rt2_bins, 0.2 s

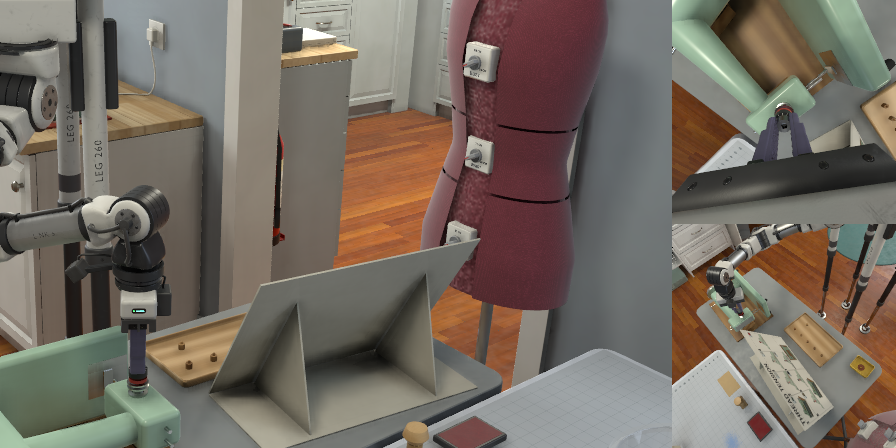R 779 70 164, 0 -1 -100, -97 23 0, 17. Base. Camera 2052 -250 901, -84 41 -37, 41 91 7

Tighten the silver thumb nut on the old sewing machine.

0 128 128 128 128 128 127 181 128 128 128
